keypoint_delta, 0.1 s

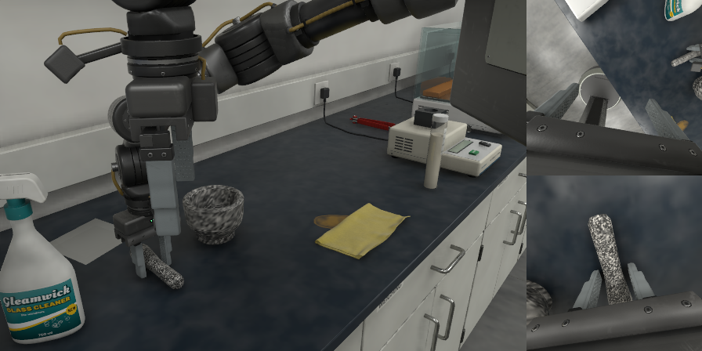R -216 477 692, 0 100 0, -70 0 -71, 44. L -90 186 396, 0 100 0, -4 0 100, 110. Camera 1293, -1 39 92, 100 1 0

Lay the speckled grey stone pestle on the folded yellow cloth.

R500499499473500472529501529 L500500500
